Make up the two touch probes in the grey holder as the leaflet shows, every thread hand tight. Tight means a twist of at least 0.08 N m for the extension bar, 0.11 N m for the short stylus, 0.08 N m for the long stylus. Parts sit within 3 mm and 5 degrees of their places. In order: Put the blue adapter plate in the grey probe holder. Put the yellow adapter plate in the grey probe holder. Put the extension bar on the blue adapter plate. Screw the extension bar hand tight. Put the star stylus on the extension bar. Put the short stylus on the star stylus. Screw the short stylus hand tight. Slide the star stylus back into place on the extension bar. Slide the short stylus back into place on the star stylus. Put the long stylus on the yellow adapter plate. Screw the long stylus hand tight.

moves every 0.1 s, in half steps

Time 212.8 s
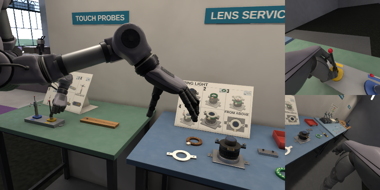C516 R520550375506600505599495490096t515488623i526605624m505606625r484606622l460602603e414522365 L362616528459591490454489588005t514467625i522439625m505455563r488457555l472460551e321526515

L494500510500388500500t500501500i500499500
L490500508500382498500t500504500i500496500
L488500506500380498500i500497500
L488500506500382498500i500499500m500500501l500500501
L488500504500386498500t501502500m500501505r500502505l500501504
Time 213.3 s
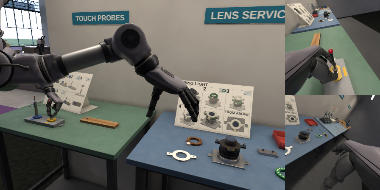C516 R520551375506600505599495490096t515488623i526605624m505606625r484606622l460602603e414522365 L361616529486591460401488505010t514471624i522436625m505455563r488457555l472460551e296513519

L488500500500404496500t501495500i500502500m500501511r501503511l501502508
L492500498502434496500t501494500i500503500m500501510
L498500498502460498500i500503500
L500500498502482498500i499504500r500500501
Lt501500500
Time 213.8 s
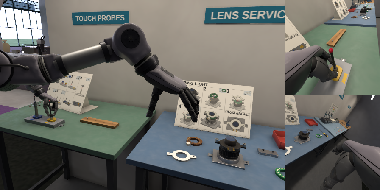C516 R520550375506600505599495490096t515488623i526605624m505606625r484606622l460602603e414522365 L360616529510591459412489454004t514467625i522439625m505457574r489460566l473462559e286511509

Lt501497499i500501500
L502500500500500500500t501491497i499505498m500500498r500500499l500500499
Lt501485496i499510496m500500497r500500497l500500497
Lt502485495i499512495m500500497
L500500500i499512495m500500497r500500497l500500498
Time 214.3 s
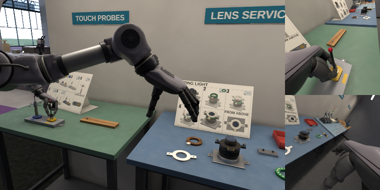C516 R520551375506600505599495490096t515488623i526605624m505606625r484606622l460602603e414522365 L360616529511591459412489453001t514465624i522441625m505457572r489460564l473462557e286511509

L502500500500506500500m500500497r500500497l500500498
L502500500500520500500m500500497r500500497l500500498
L506500502500542500500m500500497r500500497l500500498
L510500502500568500500
L512500500500586500500m500500497r500499497l500499498
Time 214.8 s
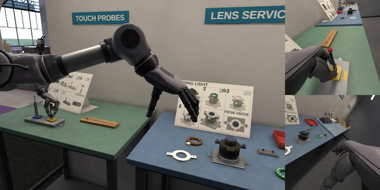C516 R520551375506600505599495490096t515488623i526605624m505606625r484606622l460602603e414522365 L360616529502591458404489473001t514465624i522441625m505457567r489460559l473462554e290511516

L512500498500592500500
L510498496498596502500m500500497l500499498
L510498494498596502500m500499498r500499499l500499499
L508500492498596502500
L506500490500598502500
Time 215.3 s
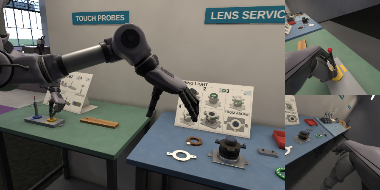C516 R520551375506600505599495490096t515488623i526605624m505606625r484606622l460602603e414522365 L362616529468591473420489559001t513465624i522441625m505456563r488458557l472461552e310520520

L506500490500596502500t504486496m500499499r500499499l500499499
L504500490500594502500
L502500490498578502500
L500498492500556502500
L498498496500524502500t501493498i499506498
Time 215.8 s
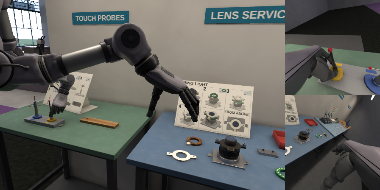C516 R520550375506600505599495490096t515488623i526605624m505606625r484606622l460602603e414522365 L362616528459591500476489597002t514465624i522441625m505455562r488457556l472460551e327528511

L498500500500490502500t499500500i500501500
L498500506500454502500t500501500i500499500
L498502508500422500500
L496500510500398500500t501500500i500499500
L492500510500384500500t501501500i500499500
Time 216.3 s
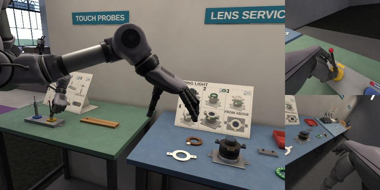C516 R520550375506600505599495490096t515488623i526605624m505606625r484606622l460602603e414522365 L362616528461591483438488577005t514467624i522439625m505455562r488457556l472460551e317524517

L490500508500382498500t500503500i500497500
L490500508500382498500
L488500506500382498500i500499500
L488500502500386498500t501503500m500501504r500501504l500501503
L488500498500404496500t501495500i500501501m500502512r500503511l501503509
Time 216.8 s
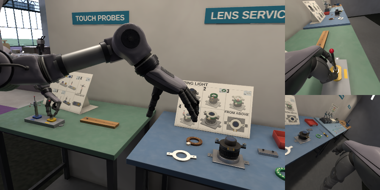C516 R520551375506600505599495490096t515488623i526605624m505606625r484606622l460602603e414522365 L361616529495590458402487485009t514470624i522436625m505455563r488458557l472460551e292512517

L492500498502432496500i500503501
L498498500502460498500i500504500l500501505
L502498500502482498500t500499500i499506500
L502500500t501500500i500506500
Lt501495499i500503499r500500499
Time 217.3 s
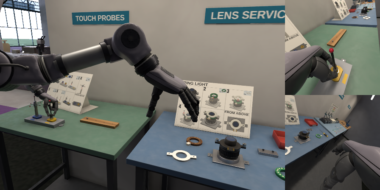C516 R520550375506600505599495490096t515488623i526605624m505606625r484606622l460602603e414522365 L360616529511591459412489453004t514468625i521441626m505457574r489460566l473463559e286511509

L500500498500500500500t502488497i500507497m500500498r500500498l500499498
Lt502482494i499511494m500500497r500500497l500500497
Li499513494m500500497r500500497
Lt503484495i499514495m500500497r500500497l500500498
L502500500500502500500t503492498i499508498m500500497r500500497l500500498
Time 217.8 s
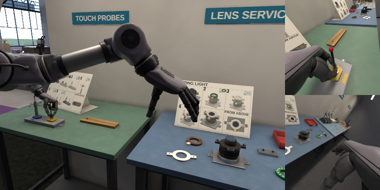C516 R520551375506600505599495490096t515488623i526605624m505606625r484606622l460602603e414522365 L360616529511591459412489453001t513464624i522441625m505457571r489460563l473463557e286511509

L502500502500514500500t503494498i500507498m500500497r500500497l500500498
L504502502500530500500t503493498m500500497r500500497l500500498
L508502500500554500500m500500497r500499498l500499498
L510500498500576500500t502491498
L510500498498590500500t501489497i499508497m500499498r500499499l500499499
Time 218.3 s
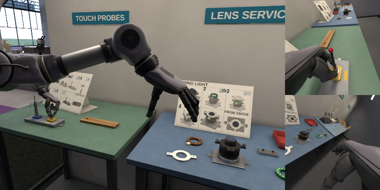C516 R520551375506600505599495490096t515488623i526605624m505606625r484606622l460602603e414522365 L361616529495591459401489487002t514466625i521441625m505457566r488459559l473462553e292512517

L510500496498594502500t502487497i499510497m500499498r500499498l500499499
L510500494498596502500t502486496i499511496m500499498l500499498
L508500492500594502500t503485495i499513495r500499499
L506500490500596502500t503484495i499515495r500499499l500499499
L504500490500596502500m500500499r500499499
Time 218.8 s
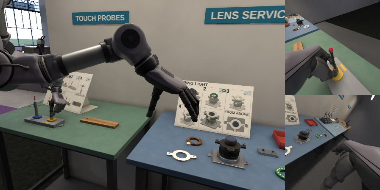C516 R520550375506600505599495490096t515488623i526605624m505606625r484606622l460602603e414522365 L362616529466591477426489566001t514465624i522441626m505455564r488458556l472460551e312521519

L502500490500594502500t503485495i499515494
L500500490500588502500
L500500492500568504500
L500500494500540504500t503489496i499511496
L498500498500506502500t501496499i500504499
